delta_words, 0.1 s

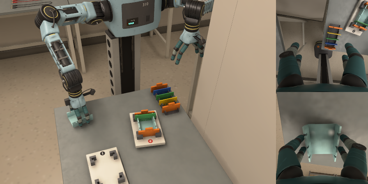R -274 898 877, 0 100 0, 52 0 -85, 89, tips 19 -52 132, 19 54 132, -19 54 132, -19 -54 132. L 226 649 1008, 0 100 0, -90 0 -44, 112, tips 19 66 131, 19 -66 131, -19 -66 131, -19 66 131. Base. Camera 921, 0 65 76, 100 0 0

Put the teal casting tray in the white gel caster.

R close 17t500511500i500490500m500490500r500510500 L right 0
